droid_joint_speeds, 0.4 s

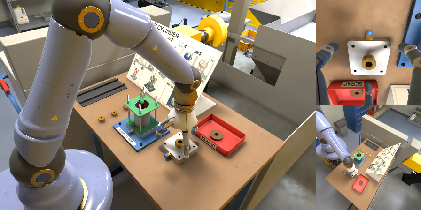R joints 15 21 0 116 0 43 -70, 447 -106 52, 0 0 -100, 58 82 0, 128, tips 0 -72 147, 62 36 146, -62 36 147. Torso joints 503. Base. Camera 1 -407 646, 57 52 -64, 69 -72 3

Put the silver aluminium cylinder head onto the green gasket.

[-0.01, 0.04, -0.01, 0.03, 0.00, -0.07, 0.04, 0.10, 0.000, 0.000, 0.000, 0.000, 0.000, 0.000, 0.000, 0.000, 0.000, 0.000, 0.000, 0.000, 0.000]
